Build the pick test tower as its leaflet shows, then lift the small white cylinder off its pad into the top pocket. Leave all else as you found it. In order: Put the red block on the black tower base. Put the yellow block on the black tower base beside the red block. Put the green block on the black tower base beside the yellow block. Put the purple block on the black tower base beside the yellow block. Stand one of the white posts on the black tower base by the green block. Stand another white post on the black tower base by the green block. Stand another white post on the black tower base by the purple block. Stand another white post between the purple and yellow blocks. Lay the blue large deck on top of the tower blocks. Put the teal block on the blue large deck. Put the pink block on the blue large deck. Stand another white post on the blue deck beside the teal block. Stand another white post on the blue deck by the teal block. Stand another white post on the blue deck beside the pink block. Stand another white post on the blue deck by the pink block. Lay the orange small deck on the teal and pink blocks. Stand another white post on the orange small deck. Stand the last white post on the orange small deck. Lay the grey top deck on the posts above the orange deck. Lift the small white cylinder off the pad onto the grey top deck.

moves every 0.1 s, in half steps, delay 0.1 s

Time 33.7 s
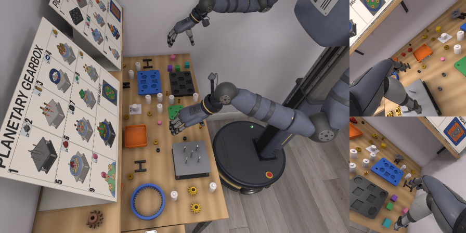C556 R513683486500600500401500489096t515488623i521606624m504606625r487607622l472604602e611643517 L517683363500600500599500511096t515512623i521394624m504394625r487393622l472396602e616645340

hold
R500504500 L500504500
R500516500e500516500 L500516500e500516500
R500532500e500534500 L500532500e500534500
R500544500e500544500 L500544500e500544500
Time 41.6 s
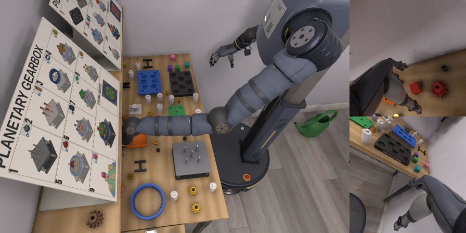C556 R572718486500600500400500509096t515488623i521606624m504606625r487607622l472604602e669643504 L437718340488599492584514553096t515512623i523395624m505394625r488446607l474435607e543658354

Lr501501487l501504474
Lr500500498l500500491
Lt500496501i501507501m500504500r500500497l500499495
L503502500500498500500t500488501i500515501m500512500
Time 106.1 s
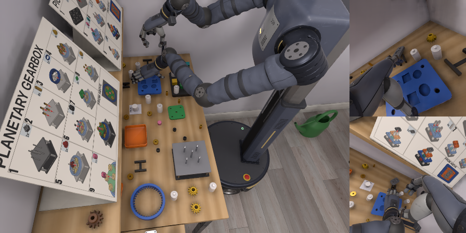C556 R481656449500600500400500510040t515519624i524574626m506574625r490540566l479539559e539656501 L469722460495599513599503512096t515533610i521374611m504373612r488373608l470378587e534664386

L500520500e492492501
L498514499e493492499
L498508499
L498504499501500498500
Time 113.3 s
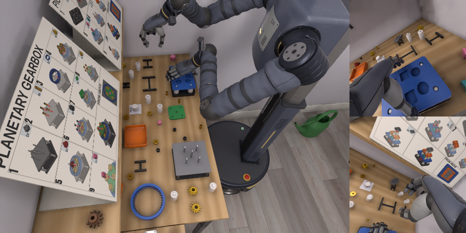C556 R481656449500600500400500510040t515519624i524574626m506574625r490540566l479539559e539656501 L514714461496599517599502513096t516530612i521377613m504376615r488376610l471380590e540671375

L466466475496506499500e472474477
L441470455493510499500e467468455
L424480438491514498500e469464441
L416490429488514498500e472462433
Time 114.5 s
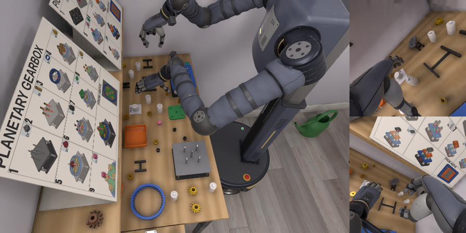C556 R480656449500600500400500510040t515519624i524574626m506574625r490540566l479539559e539656501 L479712430500600501600500491096t516530613i521377613m504376615r488376610l471380590e529656350

hold
hold
hold
R501502498498500499500
R504508501496498499500
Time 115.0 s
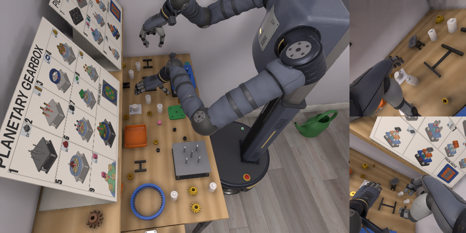C556 R481656449500600500400500510040t515519624i524574626m506574625r490540566l479539559e539656501 L478713429500600500600500490096t516530613i521377613m504376615r488376610l471380590e529656351

R506518505496494499500e517524501
R509528508494492498500e527534502
R515538510491492495500e537542502
R519544515490490497500e547550502
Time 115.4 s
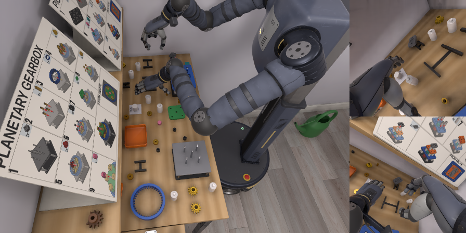C556 R482660450502600496400502505040t515519624i524574626m506574625r490540566l479539559e542660501 L478713430500600500600500490096t516530613i521377613m504376615r488376610l471380590e529656351

R522552521488490498500e558558501
R525558526488490498500e568560502
R530562533490492500500e578560502
R535566542492492501500e590558501
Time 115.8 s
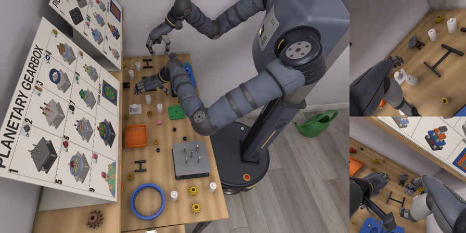C556 R487672454504599488400504498040t515519624i524574626m506574625r490540566l479539559e555672502 L478713429500600500600500490096t516530613i521377613m504376615r488376610l471380590e529656351

R542568550493494502500e598554503
R547568556496496502500e604546502
R550566562499498502500e607540502
R554564567502500504500e608532501
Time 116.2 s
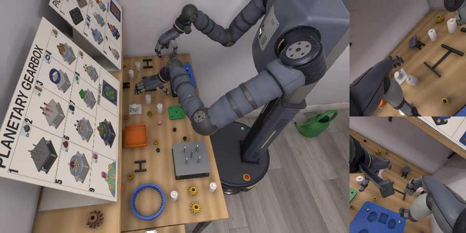C556 R498688467503599483400502493040t515519624i524574626m506574625r490540566l479539559e581686502 L478713429500600500600500490096t516530613i521377613m504376615r488376610l471380590e529656351

R558560568507502504500e608524501
R561554568510502503500e602514501
R561548568512502502500e597506502
R559540564512500502500e587500501
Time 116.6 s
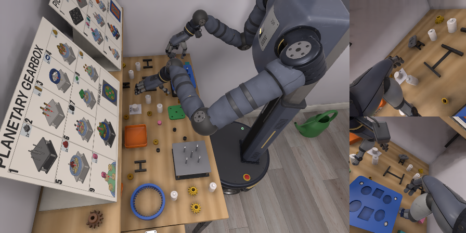C556 R511700482500599489400500495040t515519624i524574626m506574625r490540566l479539559e604689502 L478713429500600500600500490096t516530613i521377613m504376615r488376610l471380590e529656351

R552532556512500502500e575496500
R546526548513500500500e562494499
R538518539511500499500e548492501
R527512527508500499500e536494501
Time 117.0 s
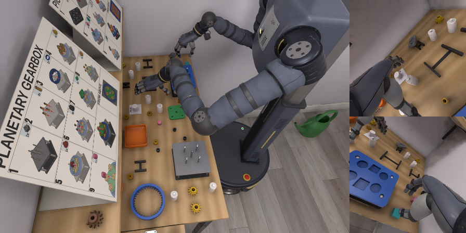C556 R520705492500600497400500494040t515519624i524574626m506574625r490540566l479539559e616688502 L478713429500600500600500490096t516530613i521377613m504376615r488376610l471380590e529656351

R516506515
R508502506503500500500
hold
hold
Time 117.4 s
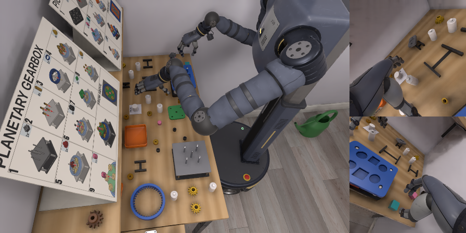C556 R523706495500600500400500494040t515519624i524574626m506574625r490540566l479539559e621687503 L478713429500600500600500490096t516530613i521377613m504376615r488376610l471380590e529656351

R502552504500502500500t500503500i500496500m500498500
R505598507t500505500i500494500m500495500
R507586504t500505500i500494500
R503548500t500504500i500493500m500495500
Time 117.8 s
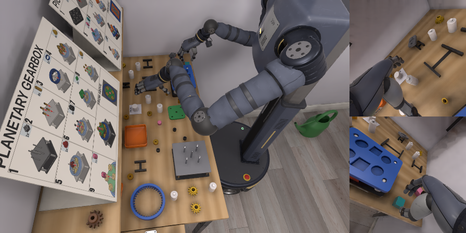C556 R524719496500600500400500495033t515522624i524570626m506571625r490540566l479539559e625687501 L478713429500600500600500490096t516530613i521377613m504376615r488376610l471380590e529656351

R498526499t500504500i500494500m500495500
R497516497t500504500i500493499m500495500
Rt500501500m500495500
R501502498t500499500i500499500m500495500
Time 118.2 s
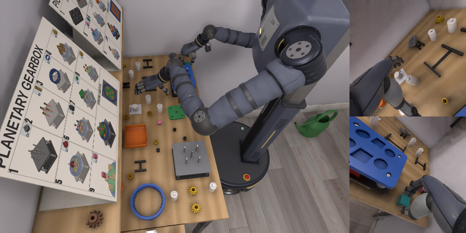C556 R523724496500600500400500495024t515525625i524563626m506565625r490540566l479539559e626687500 L478713429500600500600500490096t516530613i521377613m504376615r488376610l471380590e529656351

Rt500504499i499498499m500499499
R500498500t501512498i499495499m500498499r500500498l500500499
R498482499t502519495i499492497m500496497r500500497l500500497
R497460495498500499500t502519495i499491497m500493497l501500497
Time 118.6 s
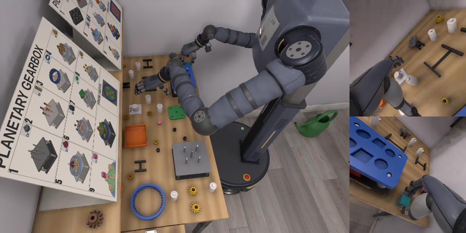C556 R523723496500600500400500495022t515526624i524563626m506564625r490540565l479539558e626687500 L478713429500600500600500490096t516530613i521377613m504376615r488376610l471380590e529656351

R497438482497500497500i498489497m500492497r500500497
R497420469495498496500r500500497l501501498
R497410456495496493500l500500498
R499414445492496491500r500500497l500500498e435508514
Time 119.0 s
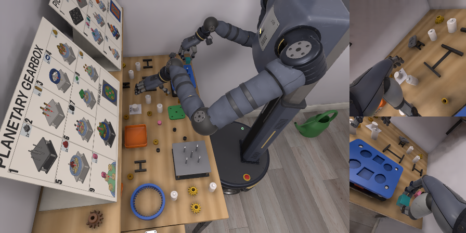C556 R523709491502600498400502494021t515527624i524563626m507564625r490540562l479540555e622688500 L478713429500600500600500490096t516530613i521377613m504376615r488376610l471380590e529656351

R497444422490496487500l500500498e430508507
R490480404489494486500e432506501
R490504399487492484500r500501497l500501498e442504489
R492516408489494486500e454500493
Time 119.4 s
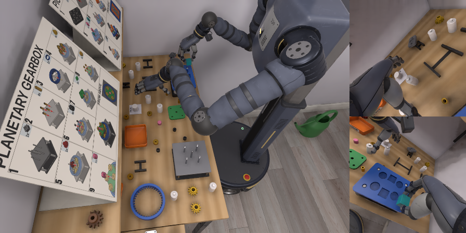C556 R522700473511599491401510490021t515527624i524562626m507564625r490540559l479540553e608689501 L478713430500600500600500490096t516530613i521377613m504376615r488376610l471380590e529656351

R497526438492496491500e478500498
R501532470495498496500e501500498
R502522491r500501499l500501499
hold
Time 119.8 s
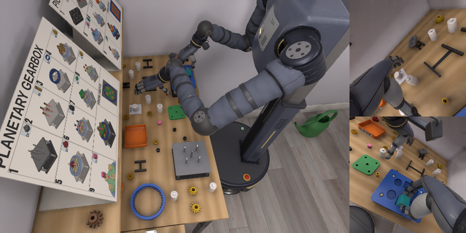C556 R522706461517598486402516487021t515527624i524562626m507564625r490541557l478541552e603690500 L478713429500600500600500490096t516530613i521377613m504376615r488376610l471380590e529656351

R500500500
Rr499501499
hold
R502508501500506500500
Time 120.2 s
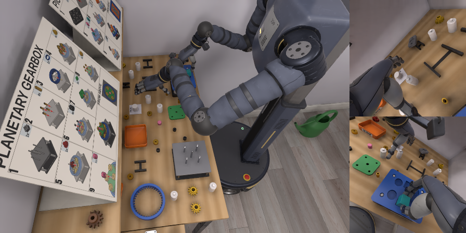C556 R522706461517598486402515487021t515527624i524562626m507564625r490542556l478542551e603690500 L478713429500600500600500490096t516530613i521377613m504376615r488376610l471380590e529656351

R500514503500510497500
R496510505500508497500
R491506505503504503500
R501510498516502521500
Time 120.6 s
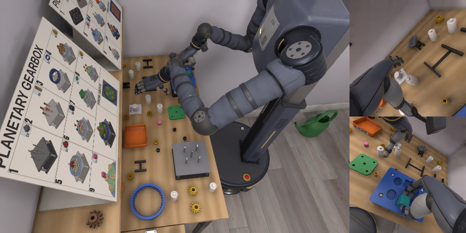C556 R521708462517598486402516492021t515527624i524562626m507564625r490542556l478542551e604690499 L478713429500600500600500490096t516530613i521377613m504376615r488376610l471380590e529656351

R516514490528500536500
R516508490521500528500 L503498500
R508504496
hold
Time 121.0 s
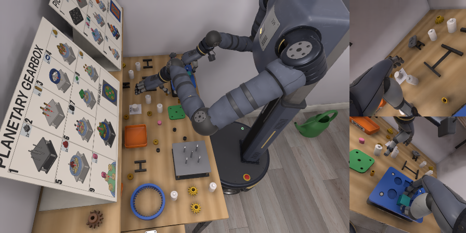C556 R522709461499600499400499494021t515527624i524562626m507564625r490542556l478542551e612689499 L479713429500600500600500490096t516530613i521377613m504376615r488376610l471380590e529656351

hold
hold
Rt501514497i499493498m499495499 L499488486
R500500500t500505499i500497499m500498499 L495478468
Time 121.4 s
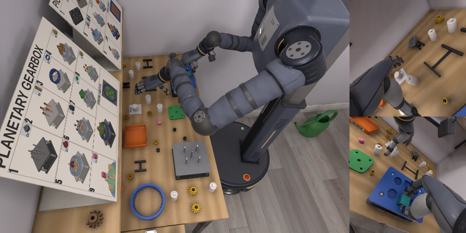C556 R522709461499600499400499494021t515526624i524562626m506564625r490542556l478542551e613689499 L478712428500600500600500490096t516530613i521377613m504376615r488376610l471380590e529656349

Rt500499500i500501500m500501500 L491482438e507478444
Rt500498500i500502500m500502500 L492498418e517478429
R498498499t500497500i500503500m500503500 L494512428
R500494500t500496500i500504500m500504500 L501520454
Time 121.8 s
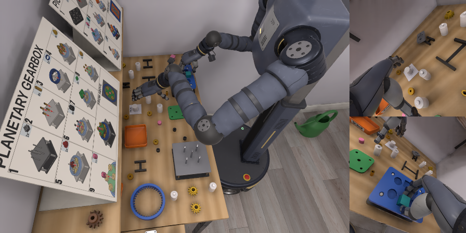C556 R522709461500600499400500494026t515524625i524564626m506566625r490542556l478542551e613689499 L476710415500600500600500490096t516530613i521377613m504376615r488376610l471380590e531652340

R500476500t500493500i500511500m500508500r500500503l500499504 L502516478
R496460507502502501500t500496500m500507500r500499504l500499503
R484462541510512500500i500506500m500505500r500498507l501498506
R469476578518520500500r500499504l501499503
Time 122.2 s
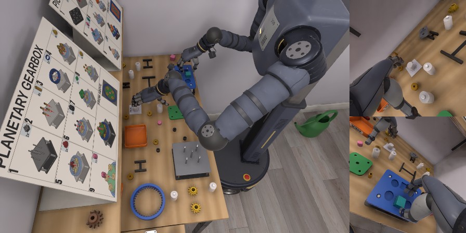C556 R521703465499600502400499497041t515519625i524575626m507574625r490541560l478540555e609690499 L477713411500600500600500490096t516530613i521377613m504376615r488376610l471380590e533652335

R456498598524526499500r500500504l500500503
R449520603525528497500r500500502l500500502
R448534602527528496500r500500502
R449540600527528496500r500500502
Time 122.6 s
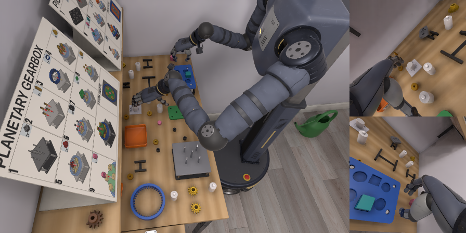C556 R512705484503598517401500515041t515519625i524575626m507574625r490541564l478540558e603689502 L477713411500600500600500490096t516530613i521377613m504376615r488376610l471380590e533652335

R450548599525526495500l501500501
R454554591522524495500r500499501e464492519
R469550570515518497500
R485540544510510498500
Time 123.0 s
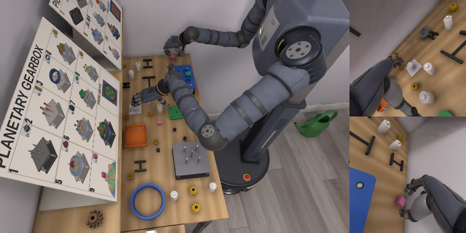C556 R502716507512594533406500534041t515519625i524575626m507574625r490540566l479539559e594687506 L477713411500600500600500490096t516530613i521377613m504376615r488376610l471380590e533652335

R495522519506504499500
hold
hold
hold
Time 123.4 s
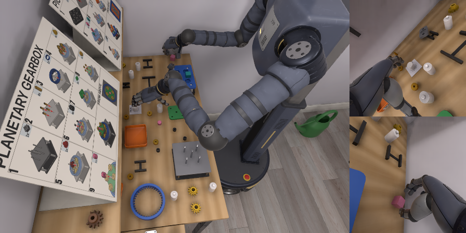C556 R501719509513593535407500536041t515519625i524575626m507574625r490540566l479539559e594687506 L477713411500600500600500490096t516530613i521377613m504376615r488376610l471380590e533652335

R502502501t500505500i500494499m500496500
R505506504t500506500i500493499m500495500
R505516504i500494500
R504526501t500505500i500496500m500495500
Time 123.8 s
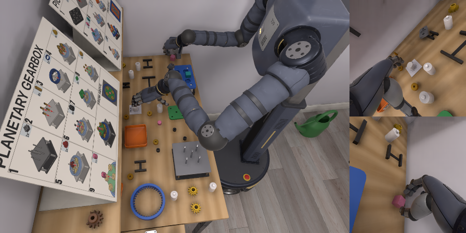C556 R502721510513593535407500536030t515524625i524569625m507570625r490540566l479539559e595687506 L477713411500600500600500490096t516530613i521377613m504376615r488376610l471380590e533652335

R503526500t500505500i500496500m500495500
R503518500t500505500i500495500m500495500
Rt500502500i500495500m500495500
R500502500t501504499i499499500m500499500
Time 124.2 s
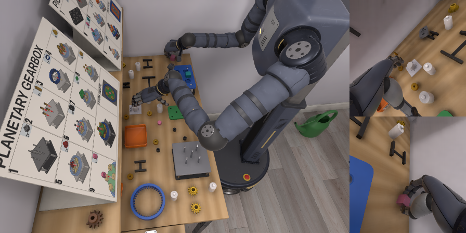C556 R502724510513593535407500536024t514527625i524565626m507566625r490540566l479539559e596688506 L477713411500600500600500490096t516530613i521377613m504376615r488376610l471380590e533652335

Rt502511497i499497499m500497499r500501498l500500499
R500498500t502517495i499495498m499495497r500500497l500500497
R500478497498498499500t502517495i499493497m499493497
R498452490498496499500t501517495i499490497m499491496r500500497
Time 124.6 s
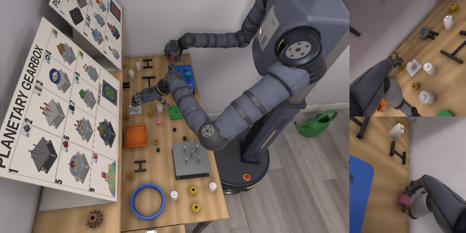C556 R503724509513593535407500536021t515529624i524565626m506566625r490540564l479540557e596688506 L477713411500600500600500490096t516530613i521377613m504376615r488376610l471380590e533652335

R499432463496488499500m500491497r500500497l501501498
R505424431493480496500l501501498
R512426404489474494500r500500497l501501498
R513434389488472493500l500500498
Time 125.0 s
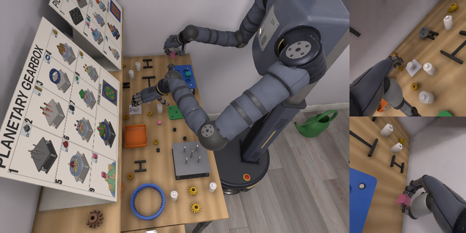C556 R503708496511594532403504522021t515529624i524565625m507565625r490540560l479541554e592688504 L477713411500600500600500490096t516530613i521377613m504376615r488376610l471380590e533652335

R514450382488468490500e459498474
R511468382489466488500r500501498l500500498e450490495
R505488383489466488500e445484504
R503504389489470488500e444482506
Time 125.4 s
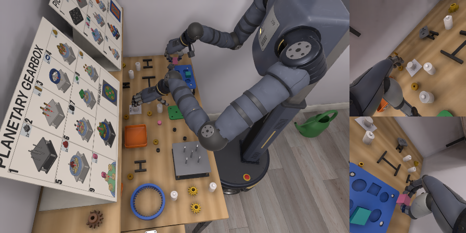C556 R505700474510596527401510501021t515529624i524565625m507565625r490541558l479541552e585687501 L477713411500600500600500490096t516530613i521377613m504376615r488376610l471380590e533653335

R503522420492480491500r500501499l500501499e467488502
R504532457494488495500e494498498
R502524481
Rr500501499
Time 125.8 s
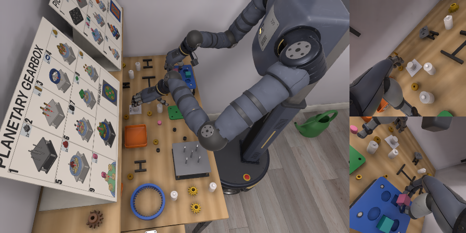C556 R506705459512596524402516486021t515529624i524565625m507565625r490542557l478542551e578685501 L477713411500600500600500490096t516530613i521377613m504376615r488376610l471380590e533653335

R500502500
hold
hold
R503504500501502498500
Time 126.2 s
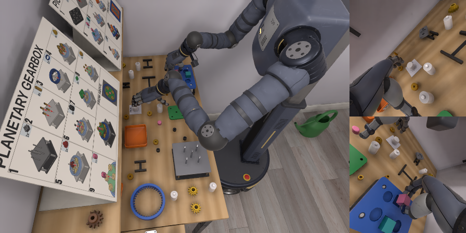C556 R506705458512596524402515486021t515529624i524565625m507565625r490542556l478542551e578685501 L477713411500600500600500490096t516530613i521377613m504376615r488376610l471380590e533652335

R504508498
R504512498500502500500
R502514501
R495510506
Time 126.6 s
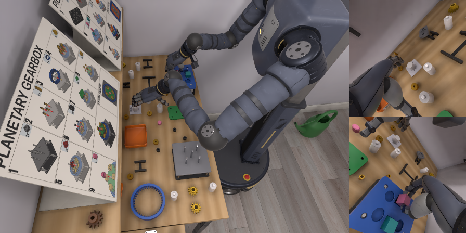C556 R507708458513596524402516488021t515529624i524565625m507565625r490542556l478542551e579686500 L477713411500600500600500490096t516530613i521377613m504376615r488376610l471380590e533652335

R489506507505500504500
R500510500516500521500
R513516490526500534500
R513512490520500526500
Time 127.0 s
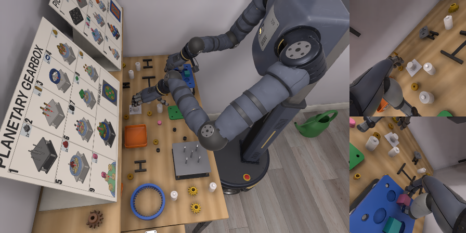C556 R506709458500594534401504489021t515528624i524565625m507565625r490542556l478542551e582686501 L477713411500600500600500490096t516530613i521377613m504376615r488376610l471380590e533652335

hold
R499504502
hold
hold
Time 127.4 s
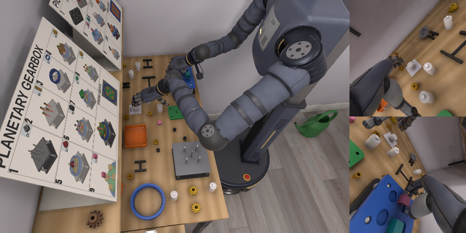C556 R507710458496593537401500489021t515528624i524564625m507565625r490542556l478542551e584687501 L477713411500600500600500490096t516530613i521377613m504376615r488376610l471380590e533652335

R500500500
hold
hold
hold
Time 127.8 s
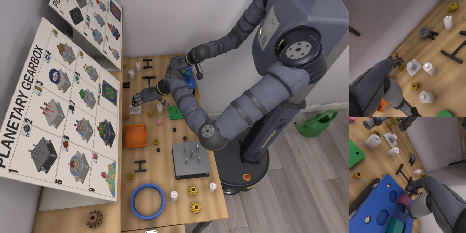C556 R507710458496593537401500489021t515528624i524564625m507565625r490542556l478542551e584687501 L477713411500600500600500490096t516530613i521377613m504376615r488376610l471380590e533652335

R500500500
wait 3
Rt502517495i498492498
R502500501t501508498i499496499m500496499 L503498500
R503500503t500499500i501500500m500501500 L504498501
R503500503t500498500i501501500m500502500 L504498501
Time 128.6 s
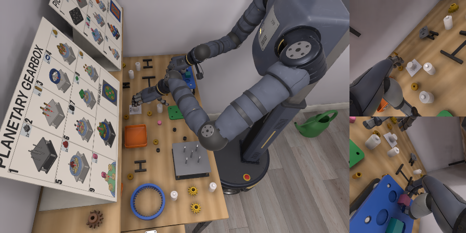C556 R507710458496593537401500489022t515528624i524565625m507565625r490542556l478542551e584687501 L477713411500600500600500490096t516530613i521377613m504376615r488376610l471380590e533652335

Rt500498500i500503500m500503500
Rt500497500i500504500m500504500
R500496500t500493500i500508500m500507500r500499502l500499501
R497480497i500507500m500506500r500499504l501497503
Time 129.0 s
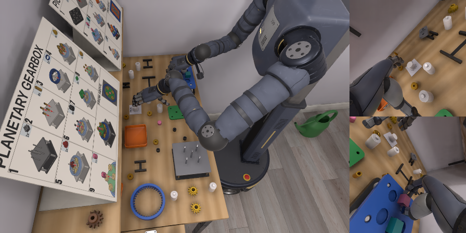C556 R507710458496593537401500489028t515525624i524568625m507568625r490542556l478542551e584687501 L477713411500600500600500490096t516530613i521377613m504376615r488376610l471380590e534652335

R490462500r500499503l501498505
R466456516493504499500r500499506l500499503
R437460536487508500500l500500502
R413480553483510499500r500499504l500500502
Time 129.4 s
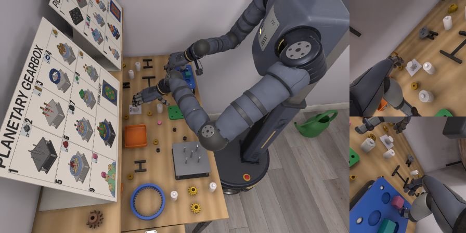C556 R502702460497594534400500491040t515519624i524574626m507574625r490541562l478539555e578685501 L477712411500600500600500490096t516530613i521377613m504376615r488376610l471381590e534652335

R401502561480510499500
R395514562480510499500r500500502l500500502
R394518560479512501500
R398520561479512501500l500500502
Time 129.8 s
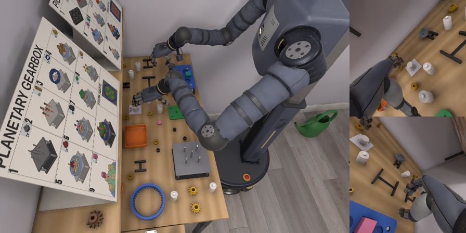C556 R481703472500598520400500499041t515519624i524575625m507574625r490540565l478539558e569680503 L477713411500600500600500490096t516530613i521377613m504376615r488376610l471381590e534652335

R401522564479510501500
R405528562479510504500
R416534555482510503500
R438536537487508503500
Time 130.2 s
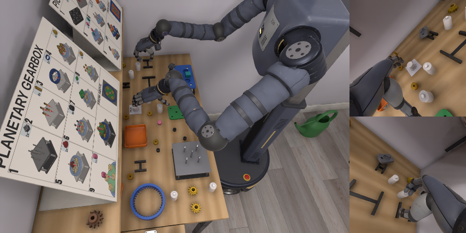C556 R460708485501600505400501507041t515519624i524575625m507574625r490540566l478539559e558674503 L477713411500600500600500490096t516530613i521377613m504376615r488376610l471381590e534652335

R464532519493504502500
R485520509497502503500
hold
hold
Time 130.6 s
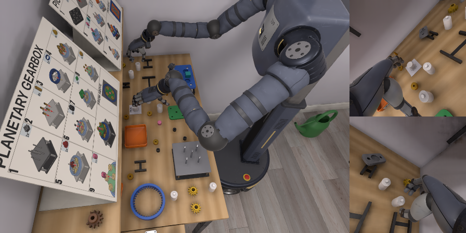C556 R453713489500600500400500510041t515519624i524575625m507574625r490540566l478539559e556672502 L477713411500600500600500490096t516530613i521377613m504376615r488376610l471381590e534652335

hold
R498520499t500505500i499495500m500496500e498494512
R498538496m500495500e496492517
R498536499t500505500i500494500m500495500
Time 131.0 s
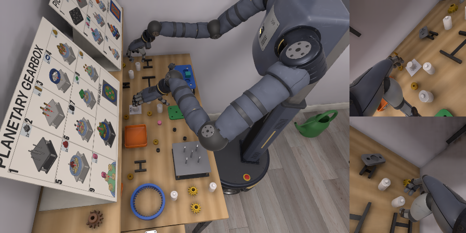C556 R453715489500600500400500510039t515520624i524574626m507573625r490540566l478539559e556672503 L477712411500600500600500490096t516530613i521377613m504376615r488376610l471381590e534652335

R500524497t500504500i500495500m500495500
R501512498t500504500i500495500m500495500 L500500500502500501500
Rt500504500i500494500m500495500
Rt500505500i500494500m500495500
